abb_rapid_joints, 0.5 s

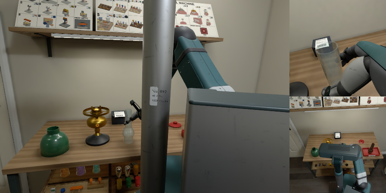R joints -39 35 117 -32 63, 523 417 137, 9 76 -64, 99 -12 0, 66, tips 15 7 124, 21 87 126, 4 88 125. Torso joints 618. Camera -349 129 504, 95 21 -23, 22 -97 2
MoveAbsJ [-38.6,35.1,117.4,-31.7,63.2], vmax, fine, tool0;
g_MoveTo 66.1;
Set_thumb [15.1,6.6,124.3];
Set_index [21.1,87.5,125.6];
Set_middle [4.3,87.8,125.3];
Set_torso [618.1];

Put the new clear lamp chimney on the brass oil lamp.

MoveAbsJ [-38.5,35.5,116.9,-31.5,63.1], vmax, fine, tool0;
g_MoveTo 42.0;
Set_thumb [15.0,18.6,124.3];
Set_index [21.1,76.4,125.6];
Set_middle [4.4,74.9,125.3];
